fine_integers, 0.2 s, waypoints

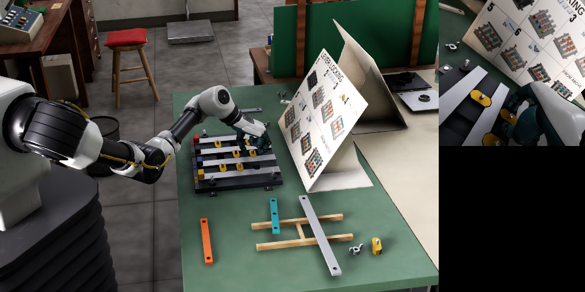R 653 -280 35, 1 -1 -100, 62 -79 2, 30, tips 14 24 124, 23 69 126, 6 69 126, -10 41 59, -22 40 53. Base. Camera -562 -944 877, 72 47 -51, 52 -85 -5
65263,-27986,3486,29552,10200,147,3013,1437,2374,12416,2318,6878,12577,633,6896,12557,-970,4088,5911,-2214,4042,5337,0,0,0

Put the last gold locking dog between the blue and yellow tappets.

65263,-27986,5486,29475,10181,262,2967,1537,2478,12418,2327,6962,12578,631,6983,12560,-981,4094,6121,-2113,3962,5733,9,-1,0
